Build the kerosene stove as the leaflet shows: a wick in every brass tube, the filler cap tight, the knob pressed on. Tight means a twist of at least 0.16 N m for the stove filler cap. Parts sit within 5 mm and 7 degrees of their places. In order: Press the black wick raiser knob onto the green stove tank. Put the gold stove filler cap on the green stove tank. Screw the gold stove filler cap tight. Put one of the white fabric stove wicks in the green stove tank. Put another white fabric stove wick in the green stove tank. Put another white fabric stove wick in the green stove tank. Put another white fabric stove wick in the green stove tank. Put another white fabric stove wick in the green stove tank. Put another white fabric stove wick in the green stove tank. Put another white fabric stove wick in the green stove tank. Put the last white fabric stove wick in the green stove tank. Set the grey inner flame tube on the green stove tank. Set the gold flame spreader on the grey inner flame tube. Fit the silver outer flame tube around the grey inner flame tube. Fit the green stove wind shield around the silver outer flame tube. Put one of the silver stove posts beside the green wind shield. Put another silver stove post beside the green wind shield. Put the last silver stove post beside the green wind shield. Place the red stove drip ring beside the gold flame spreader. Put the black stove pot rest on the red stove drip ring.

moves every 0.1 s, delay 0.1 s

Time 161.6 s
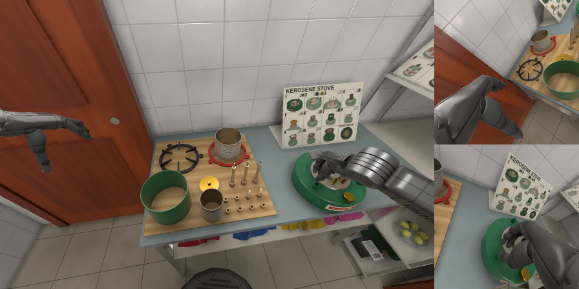C545 R583622336497600505531496595015t515532624i524562626m506562626r490540566l478539559e631580252 L403581327500600501466500406096t515512623i521394624m504394625r487393622l472396602e368584252 E505545

R424511495498473498500
R425511495498474499500e472524537
R429510495499474499500
R433510495499475499500
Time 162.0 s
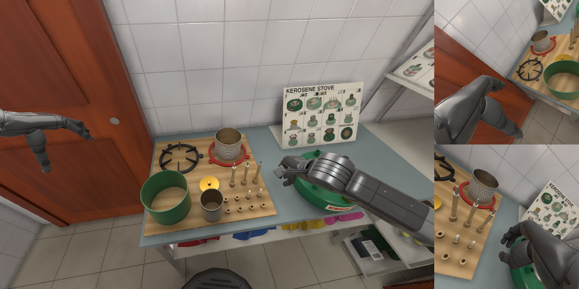C545 R554627334499600501497499600015t515532624i524562626m506562626r490540566l478539559e621591265 L403581326500600500466500406096t515512623i521394624m504394625r487393622l472396602e368584252 E505545

R446512496499480499500
R461516497499486499500
R478519498500492500500
R490522499
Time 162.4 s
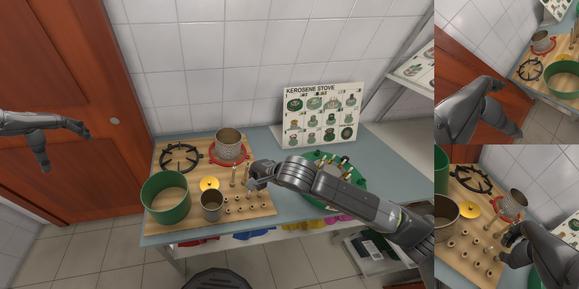C545 R534630333500600500472500596015t515532624i524562626m506562626r490540566l478539559e610597276 L403581326500600500466500406096t515512623i521394624m504394625r487393622l472396602e368583252 E505545

R497520498
hold
R501503500
hold
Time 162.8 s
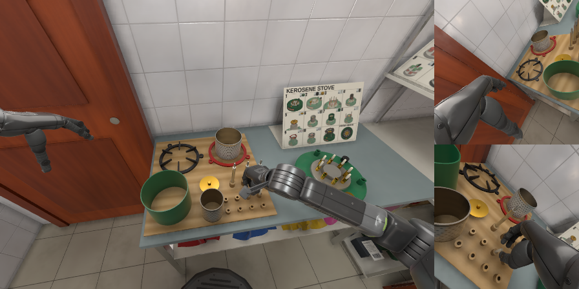C545 R529638332500600500467500595015t515532624i524562626m506562626r490540566l478539559e608601275 L403581326500600500466500406096t515512623i521394624m504394625r487393622l472396602e368583252 E505545

hold
hold
hold
R502500499
R503500499
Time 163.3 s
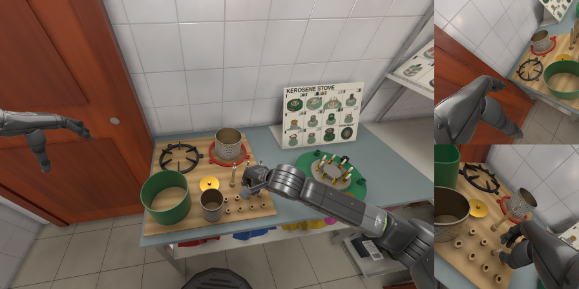C545 R530638332500600500467500595015t515532624i524562626m506562626r490540566l478539559e608601275 L403581326500600500466500406096t515512623i521394624m504394625r487393622l472396602e368583252 E505545

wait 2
R501499500
hold
R501500500
R501504500
R500509501
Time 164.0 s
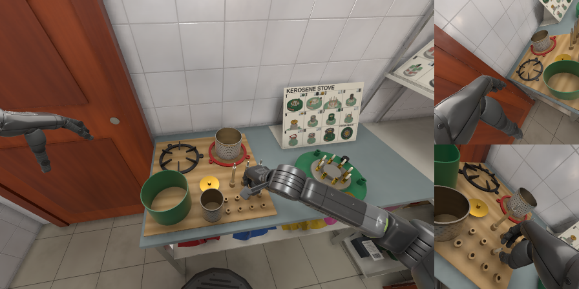C545 R530639332500600500467500595015t515532624i524562626m506562626r490540566l478539559e609601274 L403581326500600500466500406096t515512623i521394624m504394625r487393622l472396602e368583252 E505545

R500512501
R500512500
R501508500
Rt500503500i500496500m500497500
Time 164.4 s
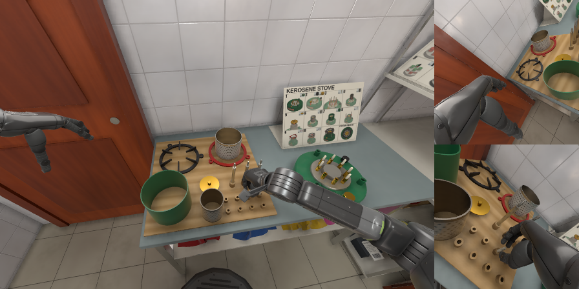C545 R530643332500600500467500595015t515532624i524562626m506562626r490540566l478539559e608602273 L403581326500600500466500406096t515512623i521394624m504394625r487393622l472396602e368583252 E505545

Rt500505500i500494500m500495500
Rt500505500i500494500m500494500
Rt500505500i500494500m500494500
Rt500505500i500494500m500494500
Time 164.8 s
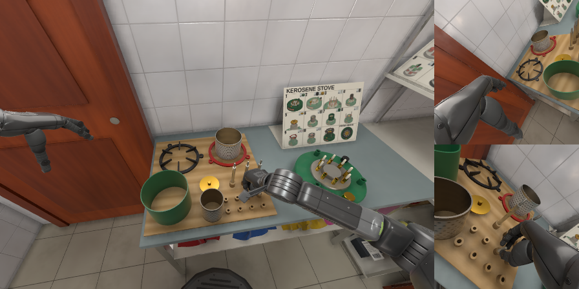C545 R530643333500600500467500595005t515537624i524556626m506556626r490540566l478539559e608603273 L403581326500600500466500406096t515512623i521394624m504394625r487393622l472396602e368583252 E505545

Rt500505500m500495500
R501498499t500502499i499497499m500499499
R501489499t500505498i499496498m500498498r500500498l501500499
R502477500t500506497m500497498r500500497l501500497
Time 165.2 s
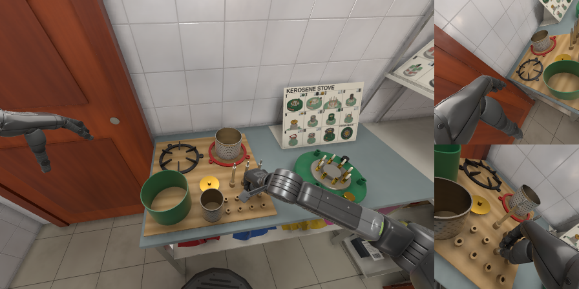C545 R530643333500600500467500595000t515539625i524552626m506553626r490540566l478539559e608603273 L403581326500600500466500406096t515512623i521394624m504394625r487393622l472396602e368583252 E505545

R507466501t501507498i499496499m500496499r500500497e507483509
R514463502499501500500r500500497l501500497
R524466504499507500500r500500497
R534473506499514500500r500500497l500501498
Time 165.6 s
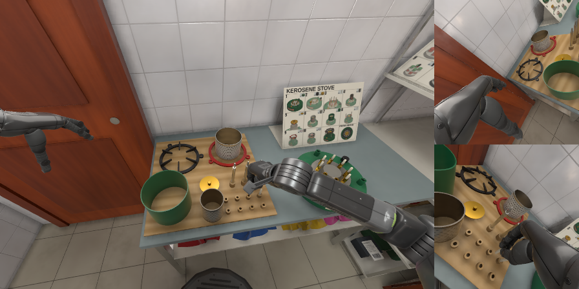C545 R532633333500600500468500595000t515540624i524552626m507552626r490540562l479539556e611598276 L403581326500600500466500406096t515512623i521394624m504394625r487393622l472396602e368583252 E505545

R548478508500521500500
R559481510500524500500
R566482511500525500500r500501499l500501498
R568482511500525500500
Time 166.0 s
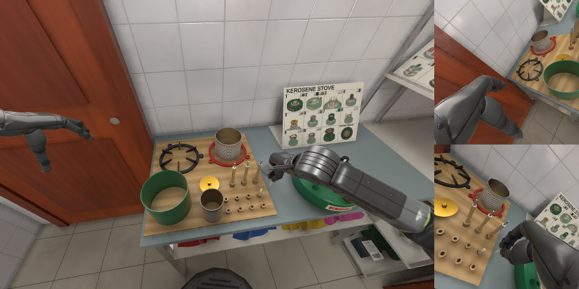C545 R551623336500600499495500600000t515540624i524552626m507552626r490540560l479540554e617592272 L403581326500600500466500406096t515512623i521394624m504394625r487393622l472396602e368583252 E505545

R568482512500525500500e521478480
R568482512500525500500r500501499e519477482
R566482512500525499500
R564483511500524499500
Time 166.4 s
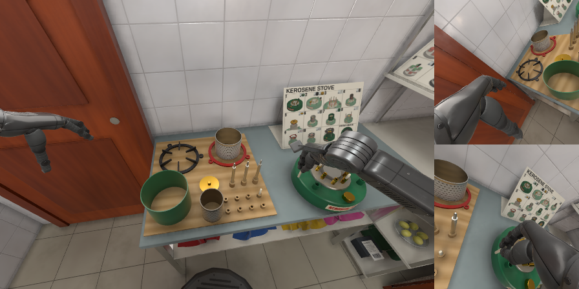C545 R576616341499600500527501596000t515540624i524552626m507552626r490541559l478541553e625584264 L403581326500600501466501406096t515512623i521394624m504394625r487393622l472396602e368583252 E505545

R557484510500523500500
R547489508500521500500
R533498506500514499500
R523507504500507499500
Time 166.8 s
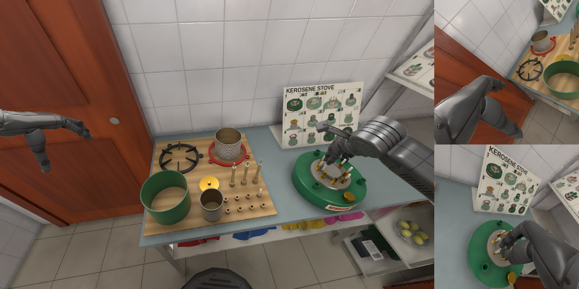C545 R595611344499600500551501586000t515540624i524552626m507552626r490542558l478541552e629579260 L403581326500600501466500406096t515512623i521394624m504394625r487393622l472396602e368583252 E505545

R513515502
R506519500
R502514500
hold
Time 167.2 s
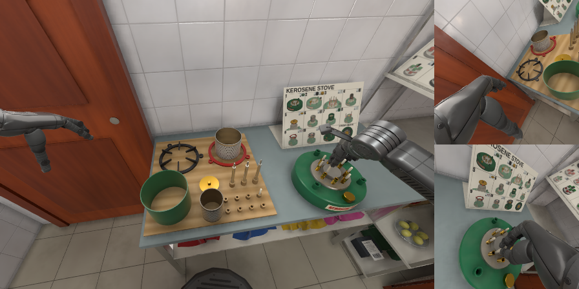C545 R601617345500600500557501582000t515540624i524552626m507552626r490542558l478541552e629579258 L403581326500600500466500406096t515512623i521394624m504394625r487393622l472396602e368583252 E505545

hold
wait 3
R499500500
hold
R499500500
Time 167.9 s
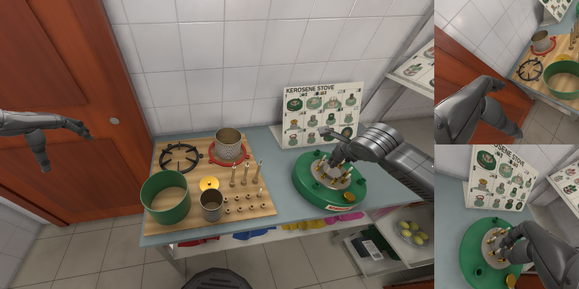C545 R601617345500600500556500583000t515540624i524552626m507552626r490542558l478541552e629580258 L403581326500600500466500406096t515512623i521394624m504394625r487393622l472396602e368583252 E505545

hold
R500499500
hold
R500500499502500499500
R500501498505500498500
R499502497507500497500
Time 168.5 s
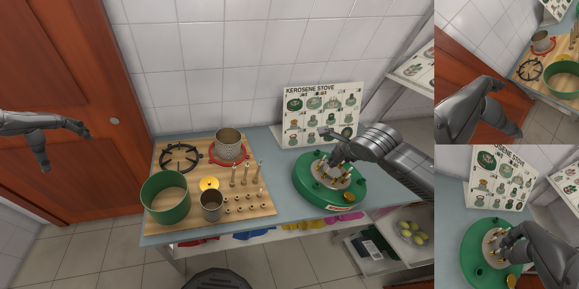C545 R601617345500600500556500583000t515540624i524552626m507552626r490542558l478541552e629580258 L403581326500600500466500406096t515512623i521394624m504394625r487393622l472396602e368583252 E505545

R499502496507500497500
R499503497505500498500
R500504498
R501506500
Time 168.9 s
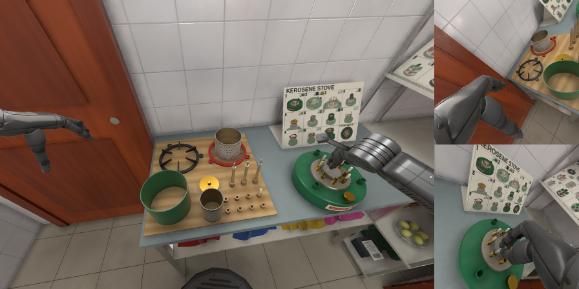C545 R600618344504600509556491582000t515540624i524552626m507552626r490542558l478541552e630580255 L403581326500600500466500406096t515512623i521394624m504394625r487393622l472396602e368583252 E505545

R501506500
R500507500
R500507500
R500507500
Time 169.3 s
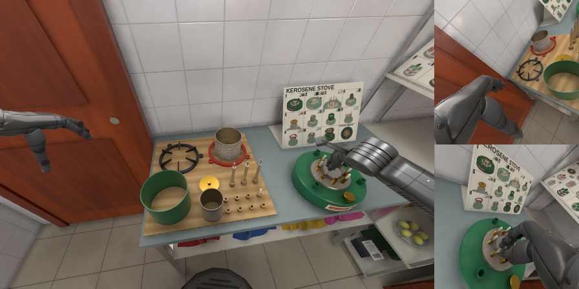C545 R600621344504600509556490582000t515540624i524552626m507552626r490542558l478541552e630581254 L403581326500600500466500406096t515512623i521394624m504394625r487393622l472396602e368583252 E505545

R500506500
R500506500
R500506500
R501506500
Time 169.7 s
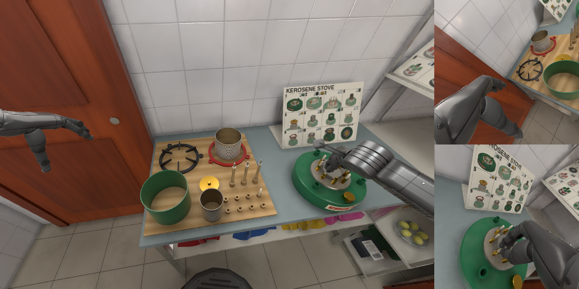C545 R600623344504600509556490582000t515540624i524552626m507552626r490542558l478541552e630581254 L403581326500600501466500406096t515512623i521394624m504394625r487393622l472396602e368583252 E505545

R500506500
R500506500
R500504500
hold
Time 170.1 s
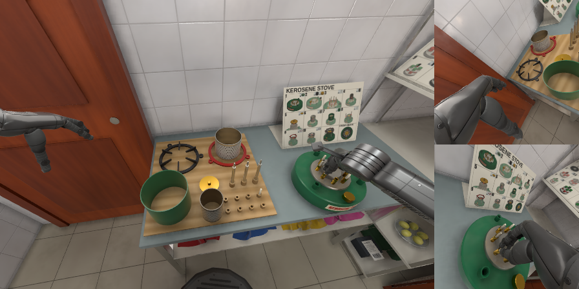C545 R600626344504600509556490582000t515540624i524552626m507552626r490542558l478541552e629582254 L403581326500600501466500406096t515512623i521394624m504394625r487393622l472396602e368583252 E505545

hold
hold
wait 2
R501500501
hold
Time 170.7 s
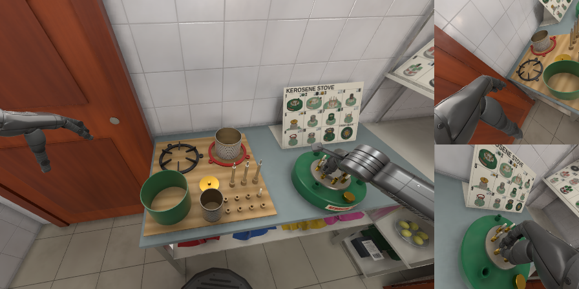C545 R600626344504600509556490582000t515540624i524552626m507552626r490542558l478541552e629582254 L403581326500600501466500406096t515512623i521394624m504394625r487393622l472396602e368583252 E505545

hold
hold
Rt500505498m500498498l500500501
Rt500501499i500502499m500502499r500500502l501499502
Rt500495500i500508500m500508500r500497504l501498505
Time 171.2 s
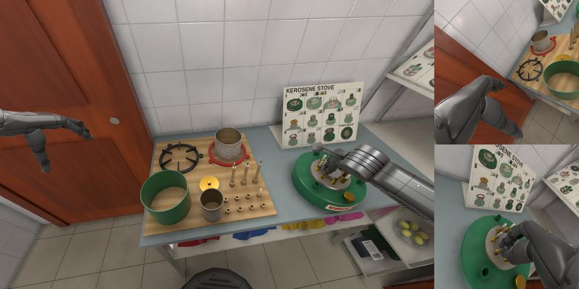C545 R601626345504600509556490582000t515540624i524552626m507552626r490542558l478541553e629583254 L403581326500600501466500406096t515512623i521394624m504394625r487393622l472396602e368583252 E505545

Rt500492500i500510500m500509500r500499506l500499504
Ri500509500m500509501l500500503
Ri500504500m500504500r500501503l500500502
Rr500500502l500500502
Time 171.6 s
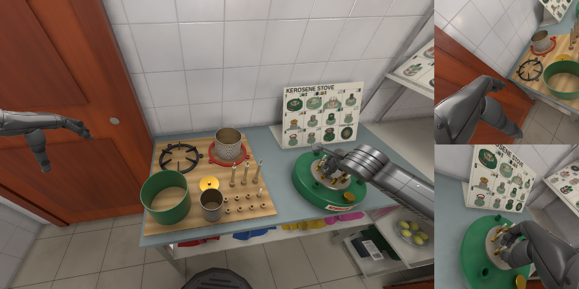C545 R600626344504600509556490582013t515533624i524561626m507561625r490540564l479539557e629583254 L403581326500600500466500406096t515512623i521394624m504394625r487393622l472396602e368583252 E505545

hold
R500495499
R500485499e502492502
R497477499
R491477499
